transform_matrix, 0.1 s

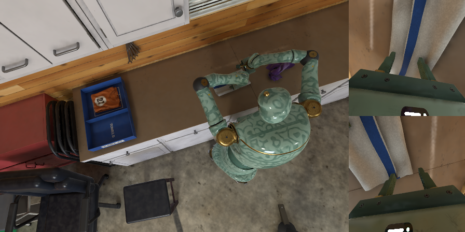R 542 -107 40, 32 4 -95, 94 9 32, 60. L 485 15 30, 42 5 -90, -90 -9 -43, 60. Base. Camera -65 461 1246, 33 1 -94, -28 -95 -11
right matrix: -0.102 0.943 0.317 0.542 0.995 0.094 0.040 -0.107 0.008 0.319 -0.948 0.040; gripper: 0.060
left matrix: 0.098 -0.901 0.423 0.485 -0.995 -0.086 0.047 0.015 -0.006 -0.426 -0.905 0.030; gripper: 0.060
base: 0.000 0.000 0.000

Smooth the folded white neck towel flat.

right matrix: -0.102 0.944 0.315 0.542 0.995 0.094 0.040 -0.107 0.008 0.317 -0.948 0.040
left matrix: 0.098 -0.900 0.424 0.485 -0.995 -0.086 0.048 0.015 -0.006 -0.427 -0.904 0.028
